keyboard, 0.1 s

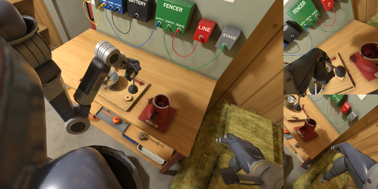R 282 468 98, 0 100 0, 21 0 98, 96, tips 15 -12 123, 21 106 124, 4 106 125, -13 107 122, -28 104 102. L -17 513 474, 6 100 -4, -53 0 -85, 0, tips 18 -36 106, 19 -55 109, 6 -45 62, -10 -42 56, -22 -42 51. Base. Camera 732, 4 81 59, 100 -5 0

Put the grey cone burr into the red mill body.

L> d16 r9 s9
